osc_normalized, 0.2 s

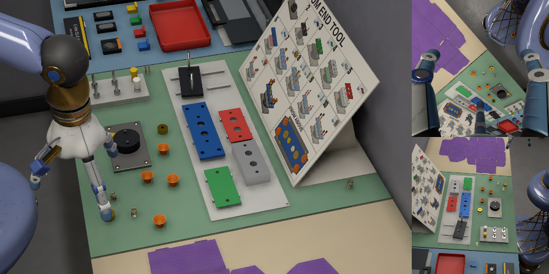R 271 -209 253, 0 0 -100, 0 100 0, 142, tips 0 -82 147, 71 41 147, -71 41 147. Base. Camera 36 -978 1092, 38 62 -69, 85 -52 0

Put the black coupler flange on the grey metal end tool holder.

[0.000, 0.000, 0.000, 0.000, 0.000, 0.000, -1.00, 0.000, 0.000, 0.000, 0.000, 0.000, 0.000, 0.000, 0.000, 0.000, 0.000, 0.000, 0.000]
